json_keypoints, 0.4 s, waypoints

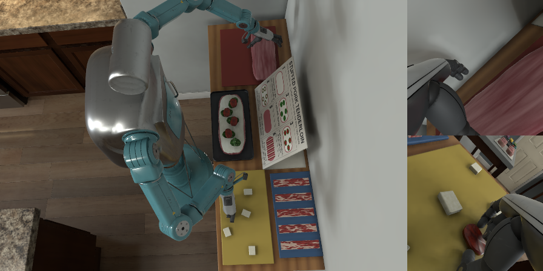R 297 -366 865, 0 0 -100, -8 -100 0, 27, tips 16 18 107, 16 76 108, 6 43 74. L 578 408 931, 0 0 -100, -99 10 0, 96, tips 15 32 111, 21 -125 112, 4 -125 113. Base. Camera 288 -636 2367, -4 39 -92, 99 -11 -9
{"right": {"points": [297.2, -365.6, 985.1, 299.0, -342.7, 865.1, 295.4, -389.3, 865.2], "thumb": [16.2, 17.7, 106.5], "index": [16.3, 75.9, 107.6], "middle": [6.5, 43.1, 74.2]}, "left": {"points": [578.6, 408.1, 1050.6, 520.6, 413.8, 930.8, 636.0, 402.2, 930.5], "thumb": [15.2, 31.6, 111.2], "index": [21.3, -124.8, 112.0], "middle": [3.9, -124.8, 112.9]}, "base": [0.0, 0.0, 0.000]}

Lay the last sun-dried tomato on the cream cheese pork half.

{"right": {"points": [297.2, -365.7, 985.1, 298.8, -346.5, 865.0, 295.8, -385.5, 865.1], "thumb": [16.2, 22.7, 106.5], "index": [16.3, 70.9, 107.6], "middle": [6.5, 43.1, 74.3]}, "left": {"points": [578.7, 408.0, 1050.8, 520.7, 413.8, 931.0, 636.1, 402.2, 930.7], "thumb": [14.5, 32.4, 110.5], "middle": [4.0, -124.8, 112.9]}, "base": [-0.3, -0.6, 0.000]}
